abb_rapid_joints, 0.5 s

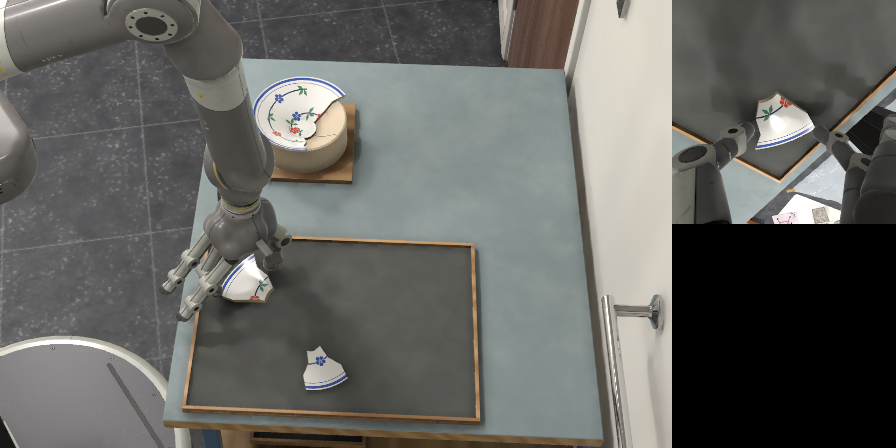R joints 43 56 13 121 -68 16 -155, 396 -206 841, -5 0 -100, -100 2 5, 80, tips 0 -53 176, 30 125 157, 0 50 178, -30 124 158. Torso joints 932. Base. Camera -72 -1169 2359, 34 50 -79, 83 -56 0
MoveAbsJ [43.2,56.2,12.9,120.9,-67.7,15.8,-155.3], vmax, fine, tool0;
g_MoveTo 79.5;
Set_thumb [0.0,-52.8,175.8];
Set_index [30.3,124.9,156.7];
Set_middle [0.0,50.0,178.3];
Set_ring [-30.3,123.8,157.9];
Set_torso [932.0];
Set_base [0.0,0.0,0.0];

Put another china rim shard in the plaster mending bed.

MoveAbsJ [42.2,57.2,11.9,120.3,-68.2,14.7,-153.9], vmax, fine, tool0;
g_MoveTo 79.6;
Set_thumb [0.0,-52.0,176.5];
Set_index [30.3,124.9,156.8];
Set_middle [0.0,50.3,178.4];
Set_ring [-30.3,125.2,157.2];
Set_base [0.1,0.0,0.0];
